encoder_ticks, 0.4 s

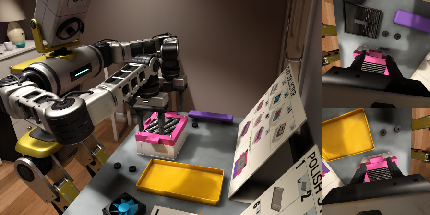R joints 92 25 -82 108 -86 98 -8, 382 -50 922, 0 0 -100, -100 -2 0, 58. L joints 91 45 -83 117 -86 97 163, 381 153 909, 0 0 -100, 100 1 0, 58. Torso joints 324. Base. Camera 710 -734 1351, -35 83 -43, 93 36 -6
3094,2332,1117,3272,1074,3163,1958,58,3082,2561,1106,3379,1070,3149,3901,58,324,0,0,2048

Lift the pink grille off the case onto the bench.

3078,2334,1104,3274,1055,3150,1959,58,3080,2561,1105,3380,1068,3148,3900,58,324,0,0,2048
